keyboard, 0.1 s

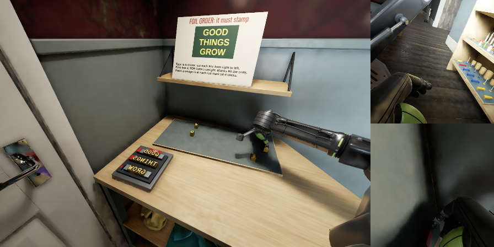R 378 420 551, 58 81 4, -7 0 100, 22, tips 15 21 124, 15 73 126, 6 43 74, -10 40 66, -21 40 59. L -308 897 -331, -18 56 -81, -96 7 26, 96, tips 15 12 123, 21 -106 124, 4 -106 125, -13 -107 122, -28 -104 102. Base. Head -26 31. Camera 1299, 0 51 86, 100 0 0

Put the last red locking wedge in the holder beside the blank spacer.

R> x16 thumb 1 -1 -1 index 1 0 -2 middle 0 -1 -1 ring 0 0 -1
